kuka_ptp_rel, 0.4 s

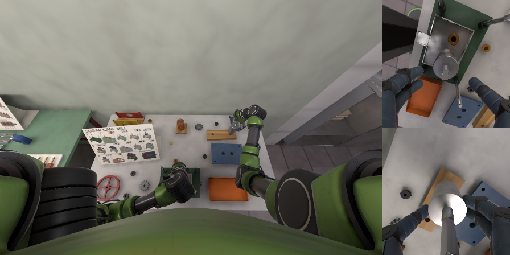R joints 17 12 91 32 -78 127, 575 -311 160, 0 0 -100, -81 -59 0, 48, tips 0 -32 145, 12 33 146, -12 33 147. L joints -71 -26 142 -41 -106 -109, 212 44 248, -1 -5 -100, 97 25 -2, 72, tips 0 45 145, 12 -44 147, -12 -44 147. Torso joints 705. Base. Head 0 60. Camera 101 -1 954, 50 0 -87, 0 -100 0

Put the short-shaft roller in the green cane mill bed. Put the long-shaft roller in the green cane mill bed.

R: PTP_REL {A1 -0.02, A2 0.01, A3 0.13, A4 -0.02, A5 -0.11, A6 0.09}
R: GRIP(33.2)
L: PTP_REL {A1 -0.18, A2 0.24, A3 0.36, A4 -0.18, A5 -0.56, A6 -0.30}
L: GRIP(72.2)
